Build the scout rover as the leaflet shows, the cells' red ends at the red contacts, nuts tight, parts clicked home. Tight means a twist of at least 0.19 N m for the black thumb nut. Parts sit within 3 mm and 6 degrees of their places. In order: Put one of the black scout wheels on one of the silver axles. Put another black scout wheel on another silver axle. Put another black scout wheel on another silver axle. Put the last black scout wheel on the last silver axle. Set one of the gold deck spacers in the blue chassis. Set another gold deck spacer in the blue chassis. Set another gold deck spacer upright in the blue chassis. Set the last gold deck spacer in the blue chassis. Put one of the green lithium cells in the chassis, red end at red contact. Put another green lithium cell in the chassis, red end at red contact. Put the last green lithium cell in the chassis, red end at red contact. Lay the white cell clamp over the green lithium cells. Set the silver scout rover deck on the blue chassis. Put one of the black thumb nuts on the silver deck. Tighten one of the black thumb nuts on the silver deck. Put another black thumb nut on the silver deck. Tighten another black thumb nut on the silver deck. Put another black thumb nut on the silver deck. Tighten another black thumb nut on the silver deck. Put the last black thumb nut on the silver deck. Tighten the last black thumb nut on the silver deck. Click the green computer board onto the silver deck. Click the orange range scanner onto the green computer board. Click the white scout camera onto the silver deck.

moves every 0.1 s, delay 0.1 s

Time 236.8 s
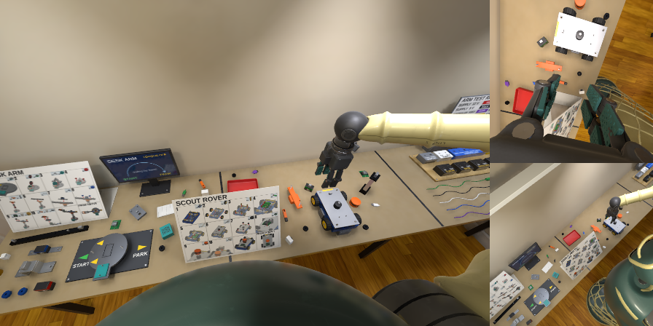C547 R570644362501600501517501401050e669550298

R437500485499484501500
R437500487500483501500
R436500487500483502500
R436500486500483502500
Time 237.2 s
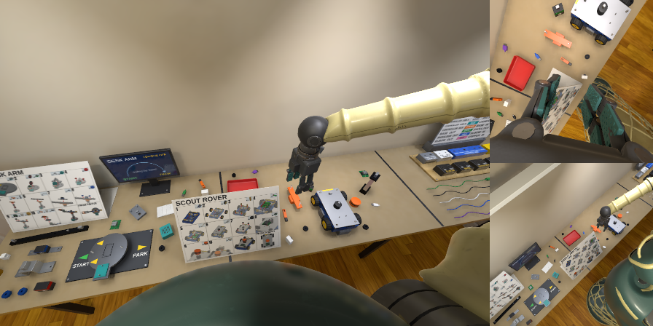C547 R543644356501600501541501409050e647532322

R437500486500482501500e442484546
R438500487499482501500
R437500488499482501500
R435499487500482501500
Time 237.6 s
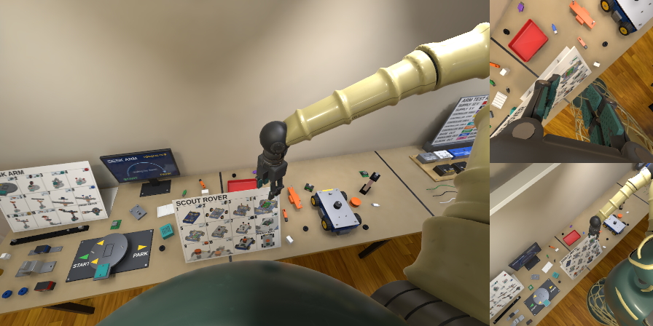C547 R516644350501600500563500422050e621523342

R433498486500482501500
R434498484500482501500
R435499484500482501500
R436500484499482502500
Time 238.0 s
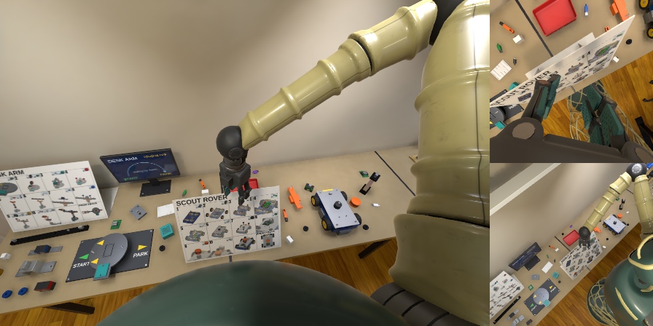C547 R488643344501600501581500442050e591519356

R435501484499482502500
R434502485500483501500
R434501485500483501500
R433499485500482501500
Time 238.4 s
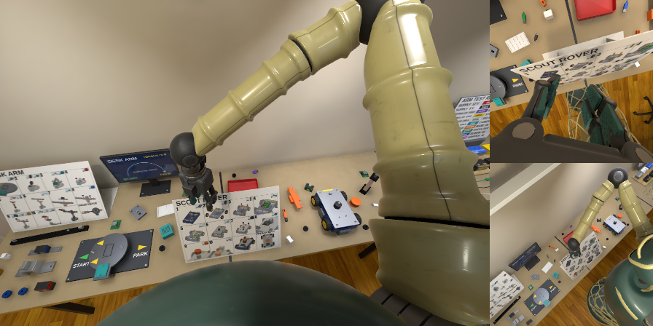C547 R460643337501600500594500465050e561520363

R434498485500483501500
R436499486500484501500
R437505486500484501500
R438511487500484501500
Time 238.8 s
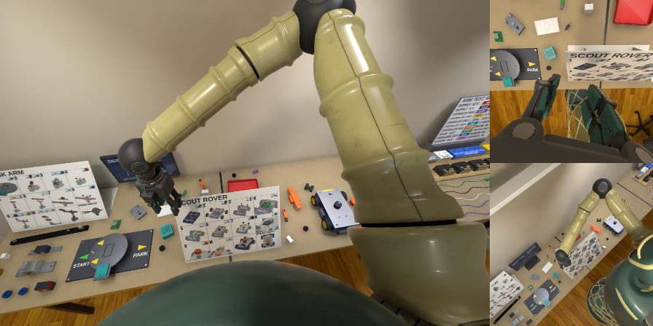C547 R432643332500600500599500490050e535525364

R445522488500485501500
R455531490500486501500
R468543493500487501500
R479553496500487501500
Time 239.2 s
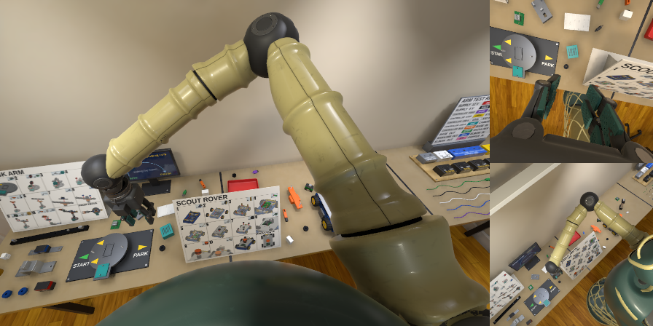C547 R411654327501600500599499512050e512536363

R489562498500487501500
R495566499501487501500
R497565499501488501500
R497563498500489501500
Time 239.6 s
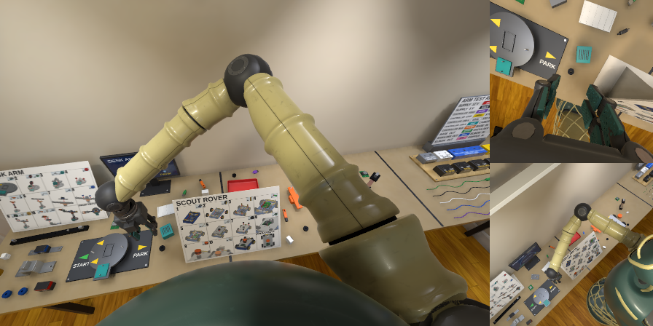C547 R407681326501600500595499531050e501555363

R499563498500489501500
R500560500501490501500
R500547501501494501500
R500532500500497501500
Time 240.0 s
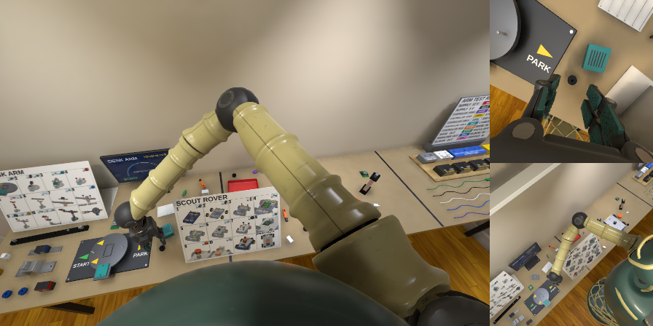C547 R406707326501600500590499545050e494573362

R500516500
R500505500
hold
hold
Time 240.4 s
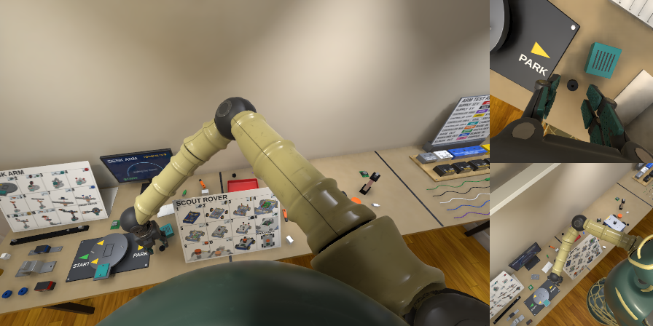C547 R406713326500600500589500546050e493580362

hold
hold
hold
R501500500
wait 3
